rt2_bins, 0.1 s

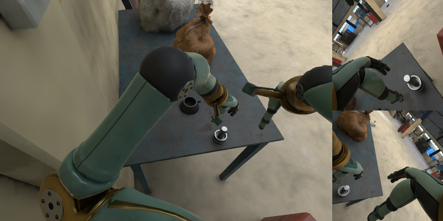R 454 -24 1056, 0 0 -100, 100 0 0, 81, tips 13 -10 103, 18 89 104, 3 89 105. L 483 71 915, -1 1 -100, -86 51 1, 58, tips 13 -6 106, 20 -77 106, 6 -75 105. Camera 116 43 1395, 47 33 -82, 58 -82 0

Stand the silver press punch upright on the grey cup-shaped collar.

0 128 128 128 128 128 128 0 128 128 128 128 128 128 128 128 128 129 122 122 128 127 126 43 128 128 128 128 128 128 128 128 128
